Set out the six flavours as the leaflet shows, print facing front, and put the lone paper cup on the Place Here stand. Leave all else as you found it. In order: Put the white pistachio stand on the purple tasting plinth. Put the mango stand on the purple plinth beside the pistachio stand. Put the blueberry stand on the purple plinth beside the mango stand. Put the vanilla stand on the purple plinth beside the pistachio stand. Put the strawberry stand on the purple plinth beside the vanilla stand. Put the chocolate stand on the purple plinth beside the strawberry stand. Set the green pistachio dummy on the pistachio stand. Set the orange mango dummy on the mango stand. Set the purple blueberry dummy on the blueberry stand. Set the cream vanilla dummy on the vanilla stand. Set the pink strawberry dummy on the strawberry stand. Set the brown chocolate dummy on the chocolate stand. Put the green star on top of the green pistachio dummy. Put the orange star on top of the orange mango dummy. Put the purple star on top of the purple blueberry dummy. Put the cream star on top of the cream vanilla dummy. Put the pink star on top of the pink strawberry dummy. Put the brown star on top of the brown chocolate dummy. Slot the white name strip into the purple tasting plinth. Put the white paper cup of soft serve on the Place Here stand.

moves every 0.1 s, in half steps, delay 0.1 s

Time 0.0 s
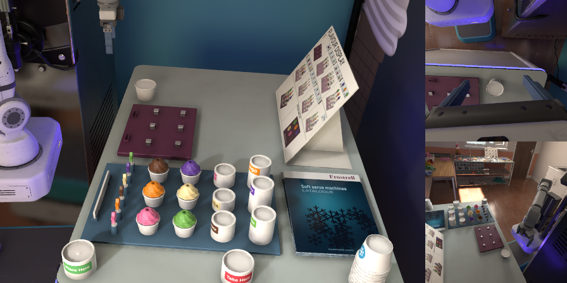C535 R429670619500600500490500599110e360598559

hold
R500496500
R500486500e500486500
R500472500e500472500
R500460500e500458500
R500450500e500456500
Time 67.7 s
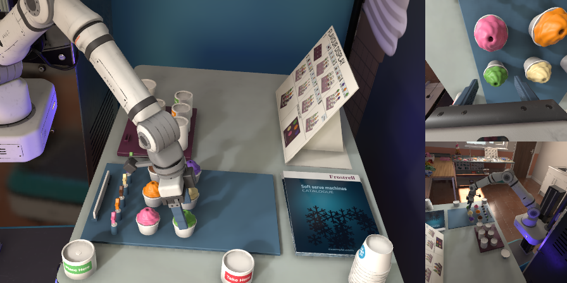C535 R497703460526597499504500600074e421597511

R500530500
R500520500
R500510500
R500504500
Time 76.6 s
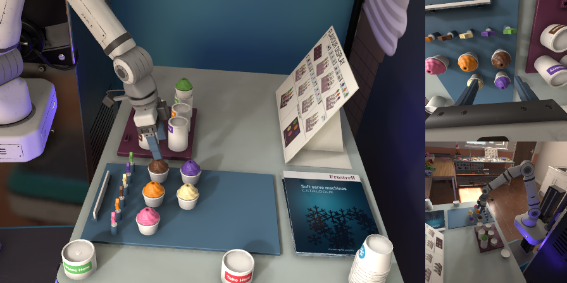C535 R478687499526597500503499600074e401572536

R489532417
R491528441
R494524464
R497516486
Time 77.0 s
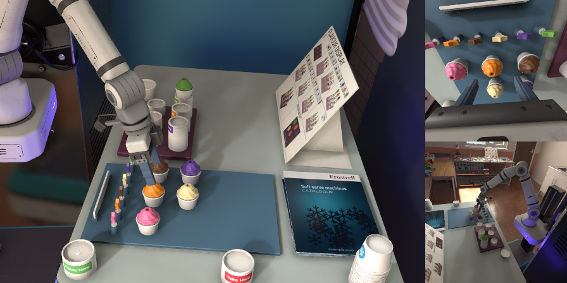C535 R476693486526597500503499600074e404576528

R500508496
hold
hold
hold
R500508500
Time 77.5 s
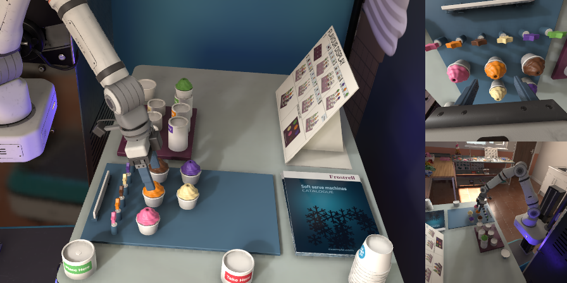C535 R476694485526597499503500600074e405576527

R500518500
R502534499
R503546501
R503550501
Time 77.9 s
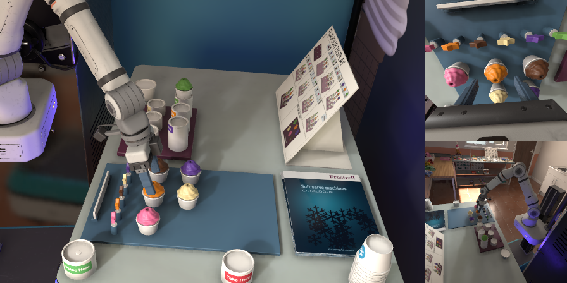C535 R477700485526597499503500600074e408579525

R500544500
R500532500
R498522501
R500510500
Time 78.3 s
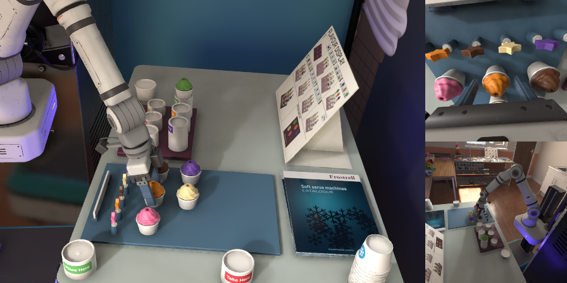C535 R477708485526597500503500600074e411582522

hold
hold
R500500500500500500474
hold
hold
